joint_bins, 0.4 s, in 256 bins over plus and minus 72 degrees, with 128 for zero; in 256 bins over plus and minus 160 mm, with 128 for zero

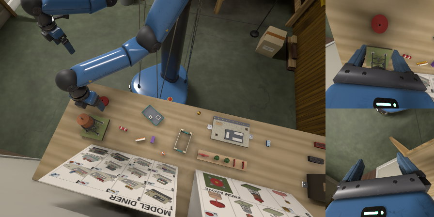R joints 15 4 110 0 -114 -15, 433 -307 122, 0 0 -100, 0 100 0, 94. L joints -20 31 67 0 -97 40, 582 29 96, 0 0 -100, -34 94 0, 74. Torso joints 806. Base. Camera 629 448 808, -29 -20 -93, -58 81 0

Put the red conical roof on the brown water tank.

128 128 128 128 128 128 255 120 118 130 128 136 136 200 128 128 128 128
